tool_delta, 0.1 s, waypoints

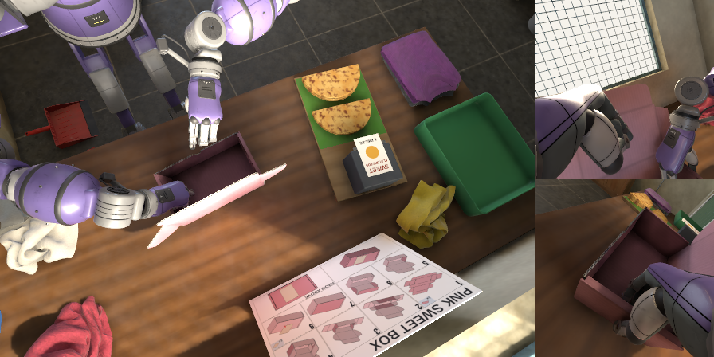R -182 813 162, -6 100 -4, 87 8 49, 15, tips 16 31 123, 23 61 123, 6 61 122, -11 44 56. L -108 608 246, -20 81 -56, -27 50 82, 0, tips 21 -44 80, 18 -48 125, 6 -44 74, -10 -40 66. Base. Camera 843, 8 96 27, 100 -8 0

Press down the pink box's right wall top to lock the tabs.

R500501507500501501486t503533485i499490497m500493497r500500501 L462545506475474499500t500500500i500500500m500500500r500500500 B500500499
